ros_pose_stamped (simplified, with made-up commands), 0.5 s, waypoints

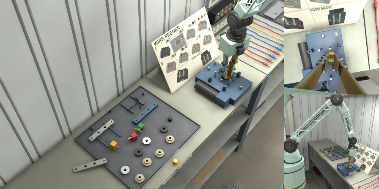R 655 -235 862, 0 0 -100, -32 -95 0, 23. Base. Camera 122 929 2099, 46 -46 -76, -73 -69 -3
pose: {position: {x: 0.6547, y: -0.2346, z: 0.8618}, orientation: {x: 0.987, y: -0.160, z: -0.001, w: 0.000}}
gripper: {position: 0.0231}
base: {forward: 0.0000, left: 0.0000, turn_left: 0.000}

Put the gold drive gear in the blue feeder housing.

pose: {position: {x: 0.6546, y: -0.2345, z: 0.8609}, orientation: {x: 0.987, y: -0.160, z: 0.000, w: 0.001}}
gripper: {position: 0.0380}
base: {forward: -0.0001, left: 0.0000, turn_left: 0.000}
